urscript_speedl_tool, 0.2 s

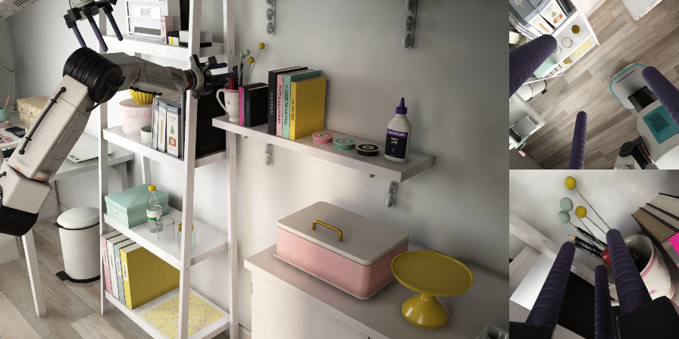R -92 302 1714, 71 0 70, 70 -3 -71, 46. L -477 196 1619, 33 94 10, 32 0 -95, 116. Camera 755, 0 36 93, 100 0 0

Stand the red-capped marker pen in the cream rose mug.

speedl(in_tool([0.017, 0.003, -0.057, 0.00, 0.00, 0.00]), a=5) # right
rq_move(153) # right
speedl(in_tool([0.000, 0.000, 0.000, 0.00, 0.00, 0.00]), a=5) # left
rq_move(0) # left
